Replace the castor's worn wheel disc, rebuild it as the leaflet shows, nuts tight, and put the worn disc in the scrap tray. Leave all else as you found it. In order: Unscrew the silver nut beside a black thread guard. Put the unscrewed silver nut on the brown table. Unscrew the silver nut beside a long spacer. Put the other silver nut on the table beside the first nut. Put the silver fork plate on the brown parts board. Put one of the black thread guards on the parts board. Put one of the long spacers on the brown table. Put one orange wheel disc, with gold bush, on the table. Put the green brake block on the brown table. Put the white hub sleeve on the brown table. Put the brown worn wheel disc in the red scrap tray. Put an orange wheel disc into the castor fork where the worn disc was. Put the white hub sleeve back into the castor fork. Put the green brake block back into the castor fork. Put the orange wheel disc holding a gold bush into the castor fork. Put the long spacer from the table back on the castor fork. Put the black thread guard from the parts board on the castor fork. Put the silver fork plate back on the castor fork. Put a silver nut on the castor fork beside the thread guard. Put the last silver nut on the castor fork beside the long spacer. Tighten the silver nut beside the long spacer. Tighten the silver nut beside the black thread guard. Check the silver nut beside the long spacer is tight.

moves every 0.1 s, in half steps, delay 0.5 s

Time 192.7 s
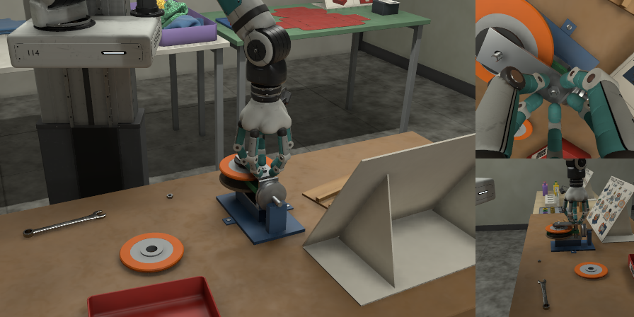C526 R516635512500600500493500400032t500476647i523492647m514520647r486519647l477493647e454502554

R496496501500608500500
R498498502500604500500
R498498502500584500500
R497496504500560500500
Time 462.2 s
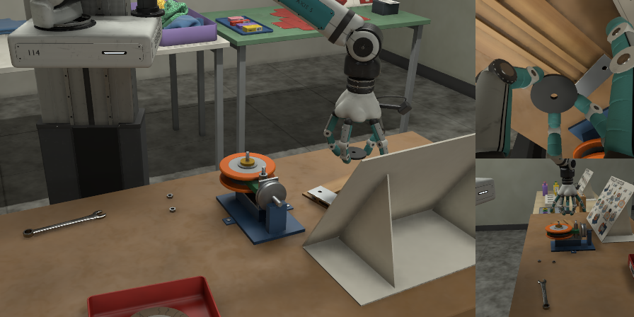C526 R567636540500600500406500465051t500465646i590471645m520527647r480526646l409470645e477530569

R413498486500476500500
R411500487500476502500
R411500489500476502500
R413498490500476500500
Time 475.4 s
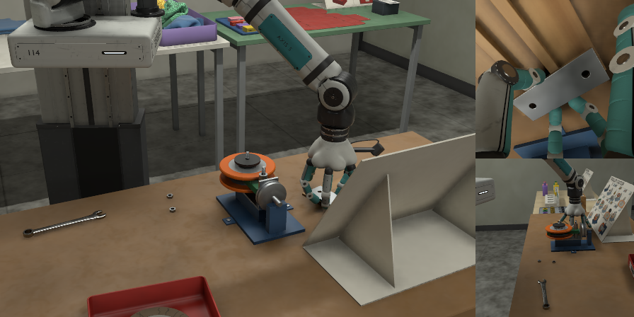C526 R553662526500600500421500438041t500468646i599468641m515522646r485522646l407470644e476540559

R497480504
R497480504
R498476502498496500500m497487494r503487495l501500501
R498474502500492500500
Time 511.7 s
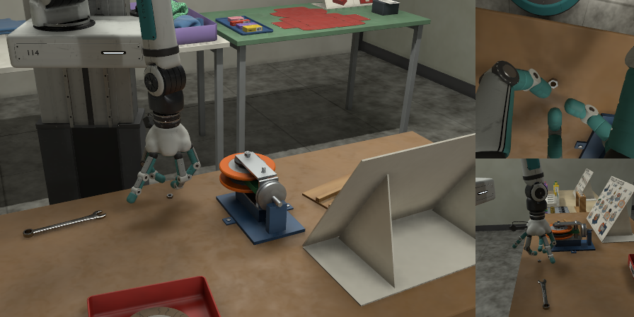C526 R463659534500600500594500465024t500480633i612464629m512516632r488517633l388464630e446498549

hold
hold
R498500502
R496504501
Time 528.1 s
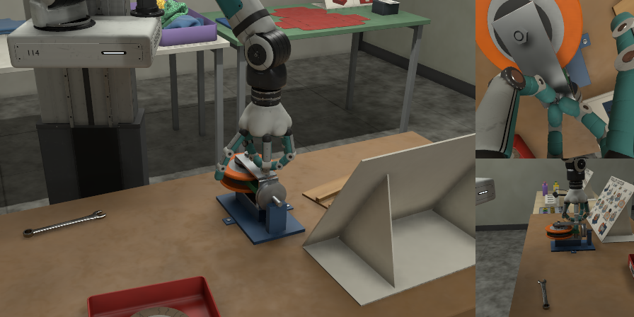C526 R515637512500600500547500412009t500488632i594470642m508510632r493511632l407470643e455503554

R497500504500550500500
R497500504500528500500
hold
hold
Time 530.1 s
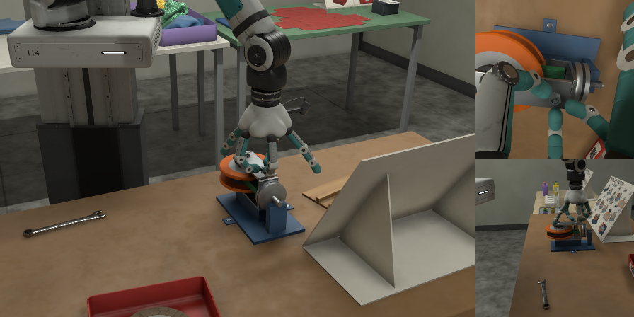C526 R515637512500600500461500408024t500480632i606465634m512517633r489517632l393466634e455503554

R495470503
R497476504
R499482504
hold
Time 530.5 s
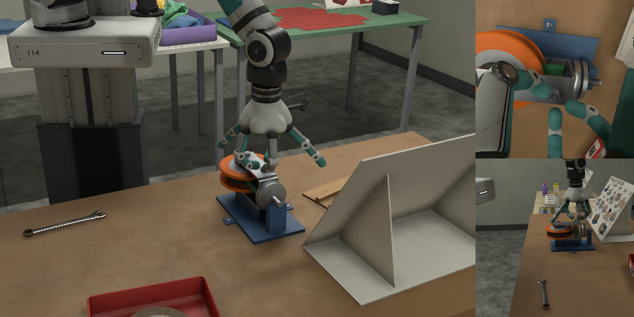C526 R516634512500600500461500408025t500480632i612463630m512517633r489517633l388464630e454501555

R498496502
hold
hold
Rt500499501r499500500
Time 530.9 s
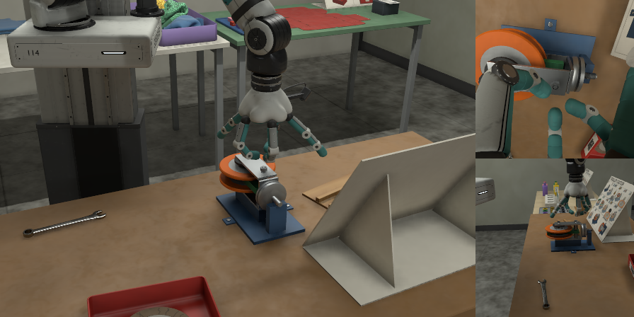C526 R516629512500600500461500408025t500480632i613463629m512517633r489517633l388464629e452499556

Rt500492507i496501503m505506506r495507506l503501503
Rt500475515i488504510m517524516r482524516l512504510
Rt500452516i479507515m530542516r469542516l521506515
Rt500444507i478507514m531543507r469543507l523507514
Ri484505509m524533498r476533498
Rt500478496r487518496
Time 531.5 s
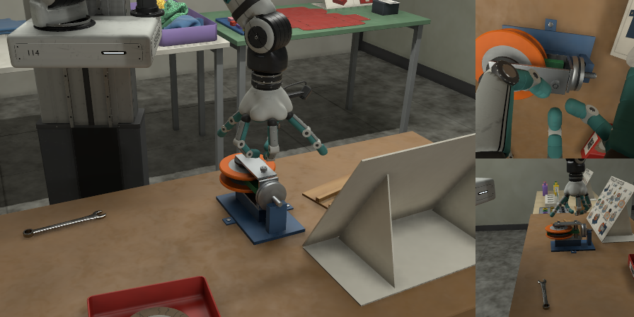C526 R516629512500600500461500408029t500477635i612464630m513518634r487518634l388464630e452498556

hold
hold
R498498502500480500500t500505499i497501500m500500499r500499499l503501500
R498498502500454500500t500510500i494502500m497496500r503496500l506502500
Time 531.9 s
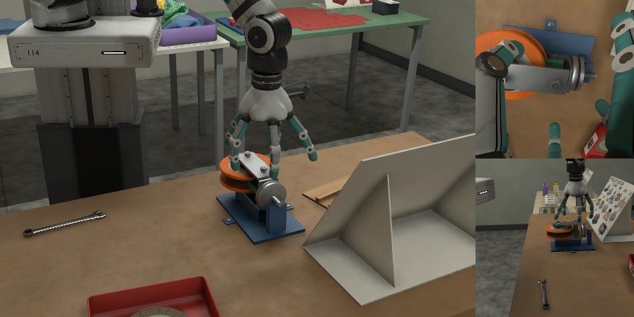C526 R516629512500600500461500408145t500418649i589471645m547565649r453565649l411471646e452499556

R498498502500428500500t500512500i492503500m496494500r505494500l508503500
R498496502500410500500t500509500i491503500m495492500r506493500l509503500
R498496500500402500500t500506500i491503500m494492500r506492500l509503500
R498496500500400500500t500504499i490503499m494492499r506491499l509503499
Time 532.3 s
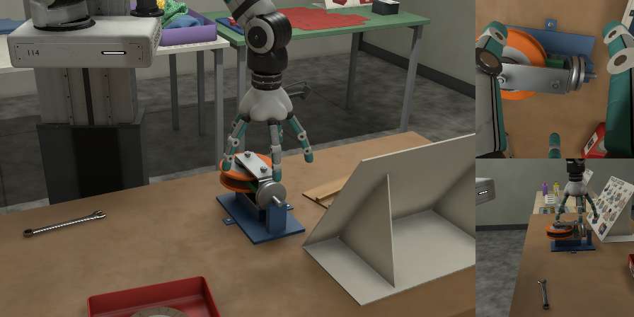C526 R516629512500600500467500406158t500412647i585472647m552572647r448572647l415472647e452499556

R498498500500398500500t500504499i490503499m494492499r506491499l510503499
R498498502500398500500t500505500i490503500m494492500r506491500l510503500
R498498502500400500500t500506500i490503500m494492500r506492500l510503500
R497498504500400500500t500507500i490503500m493491500r506491500l511503500
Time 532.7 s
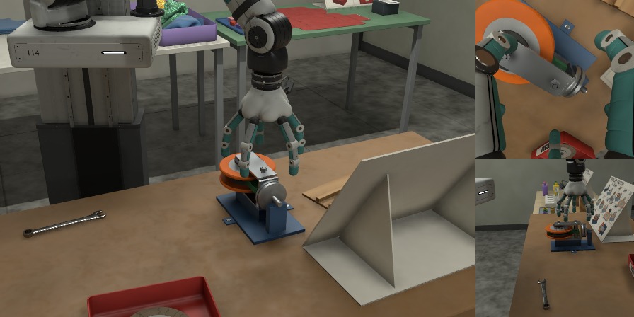C526 R516629512500600500528500404137t500425647i574476647m546563647r455563647l426476647e452499556

R498498502500400500500t500508500i489504500m493491500r507491500l511504500
R498498502500398500500t500508500i489504500m493491500r507491500l511504500
R498498502500398500500t500508500i489504500m493490500r507491500l511504500
R495498503500400500500t500508500i489504500m493490500r507491500l511503500
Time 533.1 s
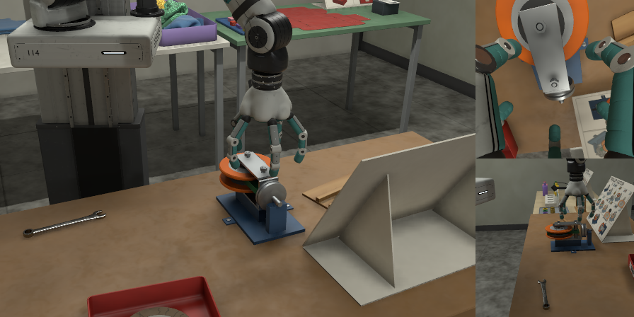C526 R515629512500600500586500449116t500431647i561480647m538553647r462552646l438480647e452499556

R495498503500400500500t500509500i489503500m493490500r507490500l511503500
R498496502498398500500t500510500i489503500m493491500r507490500l511504500
R500496502498398500500t500510500i489503500m493491500r507490500l511504500
R499498504500400500500t500511500i489504500m493491500r507491500l511504500
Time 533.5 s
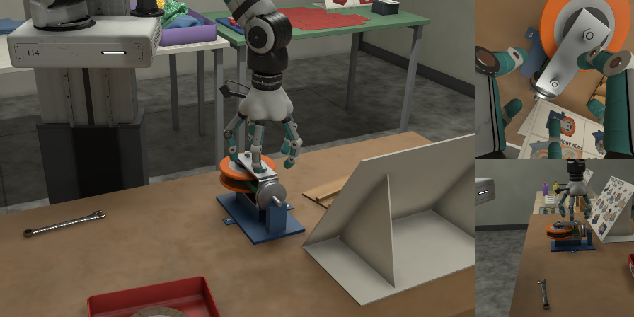C526 R515629512500600500598500522091t500441647i548484647m530542647r470541646l452484647e452499556

R499498504500400500500t500511500i489504500m493490500r507491500l511504500
R498498502500398500500t500511500i490504500m494491500r506491500l510503500
R498498502500398500500t500511500i495502500m497495500r503495500l505501500
R498498502500402500500t500511500i496501500m498497500r502497500l504501500
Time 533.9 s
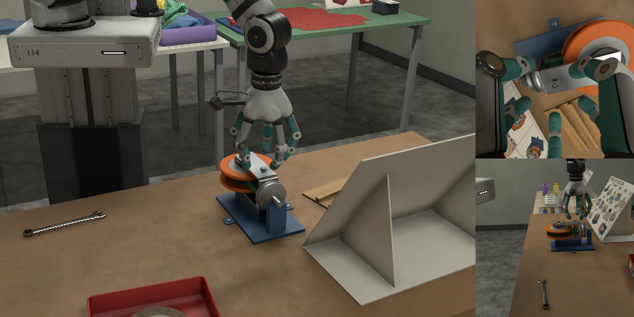C526 R515629512500600499556500583064t500453647i535488647m522530647r479530647l465489647e452498556

R498496502500420500500t500508500i499500500l501500500
R497498504500442500500t500502498i493502497m496494497r504495497l507502497
R498502502500468500500t500501500i499500500m499499500r500499500l501500500
R498508502m500499500r500499500
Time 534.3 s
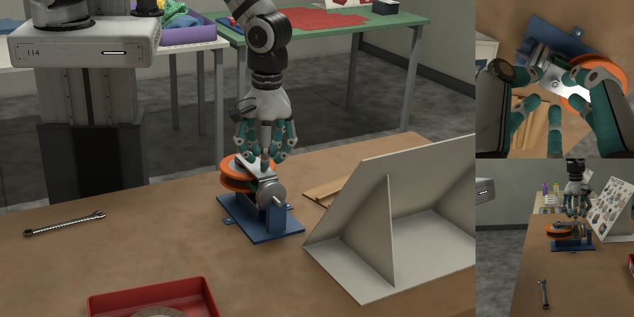C526 R516629512500600500484500599039t500467647i524493647m515520647r486520647l476492647e452499556

R498512502t500504500i497501499m498497499r502497499l503501499
R495514503t500506498i493502497m496495497r504494497l507503497
Rt500502500i501500500m501502500r499502500l499500500
R498500502r498504502
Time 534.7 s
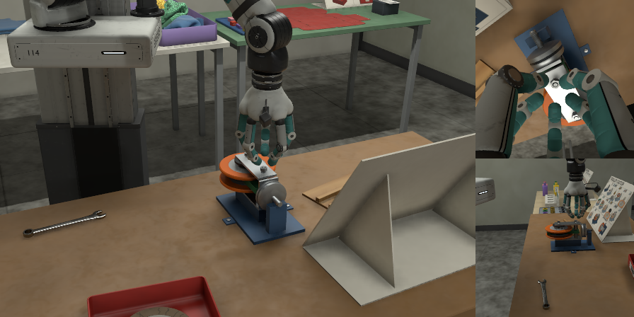C526 R516629512500600500443500582029t500474646i520494646m512516646r488517645l480493646e452499556

Rm503504502
Rr499502501
R498498502t500501501i500500501m500500501r500499501l500500501
R498502502t500502499i497501499m498498499r502497498l503501499
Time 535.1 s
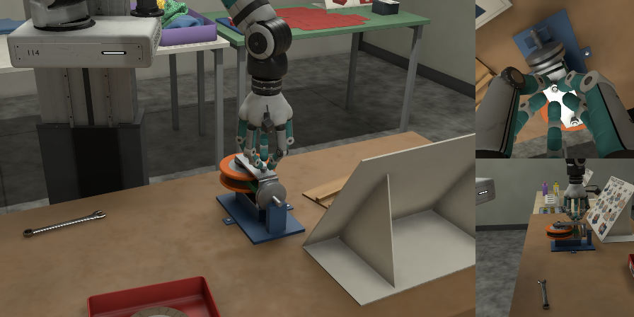C526 R515632512500600500442500582021t500479645i517494645m510514645r489514644l483495645e453500555

R498506502t500505498i493502497m496494497r505493497l507502497
R498508500t500501500i499500500m500499500r501499500l501500500
R498508500t500503499i497501499m498497499r502497499l503501499
R496506501t500505498i494502497m496495497r503495497l505502497
R495502503t500499501i502499501m501502501r498502501l498499501
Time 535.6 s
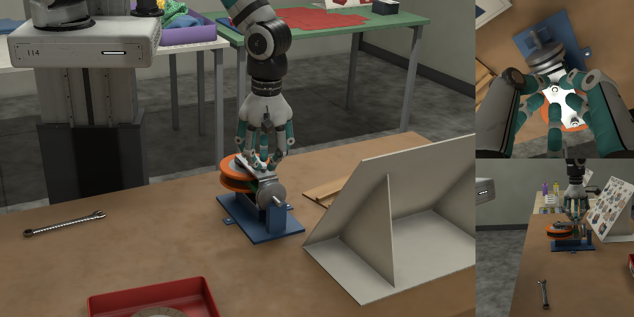C526 R515632512500600500443500582028t500478647i521493647m513518647r487518647l479493647e453500555

hold
hold
hold
Rt500503500i498501501m499498501r502498501l502501501
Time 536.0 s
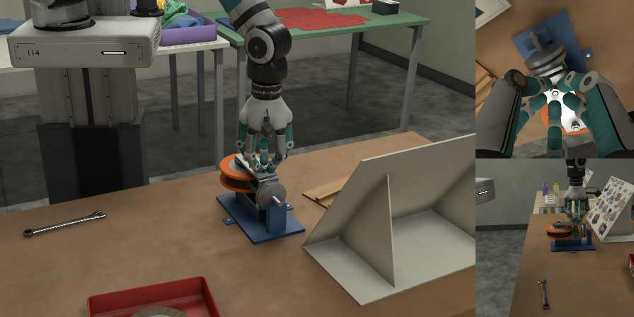C526 R516634512500600500443500582019t500482645i517495645m511514645r490513645l483495645e454502554

Rt500505500i496501500m498497500r503497500l504501500
Rt500505500i496502500m497496500r503496500l504502500
Rt500505500i495502500m497496500r503495500l505502500
Rt500505500i495502500m497496500r503496500l504502500
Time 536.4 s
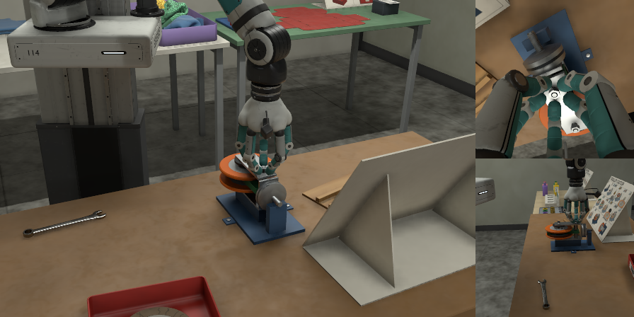C526 R515634512500600500443500582024t500480647i519494646m512516646r488516646l481494646e454502554

Rt500505500i495502500m497496500r503495500l505502500
Rt500500499i499500500m496495500r501499500l505502500
Rt500503498i496501498m497497498r503496497l503501498
Rt500507496i491503495m495493494r506492494l507502495
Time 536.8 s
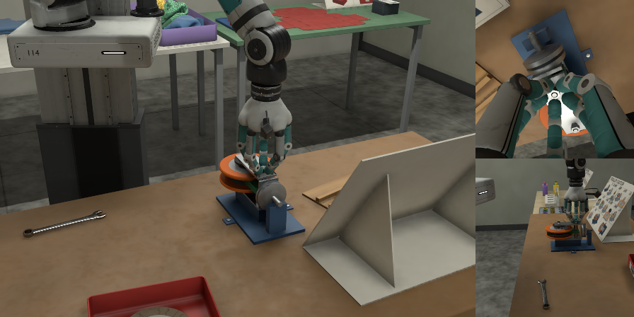C526 R515634512500600500443500582014t500486647i515495647m509513647r491512647l485495647e454502554

R498500502t500509496i489504494m494491493r507491493l509503493
R498500502500512498500m494492494
R498498502500534498500
R498498502500560500500
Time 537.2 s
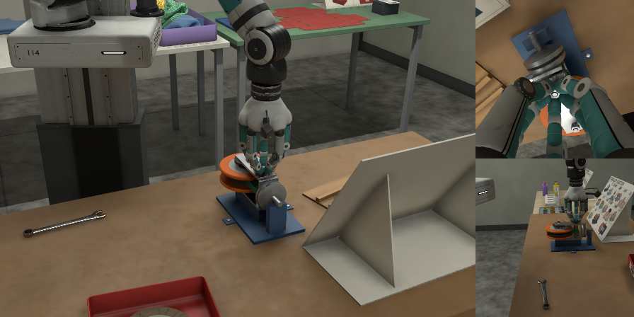C526 R515634512500600500443500582010t500487647i513496647m508511648r492510648l487496647e454501554

R498500502500586500500l508502496
R498500502500602500500
R497498504500608500500
R499500504500608500500
R500500502500608500500
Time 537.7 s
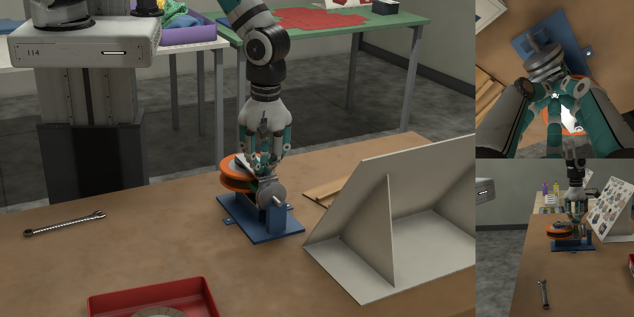C526 R515634512500600500457500590009t500488647i512496647m508511647r492510647l488496646e454501554

R498500502500608500500
R498500502500606500500
R498500502500606500500
R498500502500608500500
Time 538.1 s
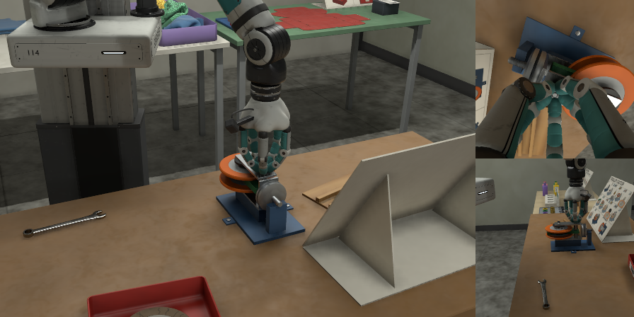C526 R515634512500600500530500595009t500488647i512496647m508511647r492510647l488496646e454501554

R498500502500608498500
R498500502500608498500
R498498502500608500500
R498498502500608500500
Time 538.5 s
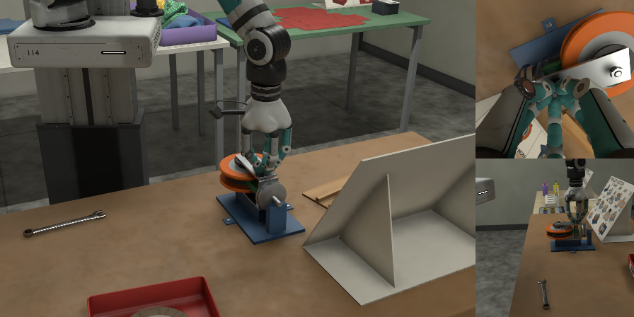C526 R515634512500600500589500545009t500488647i512496647m508511647r492510647l488496646e454502554

R498500502500608500500
R498500502500608500500
R498500502500608500500
R497500504500608500500i490504494m495491494r506492495l507502496
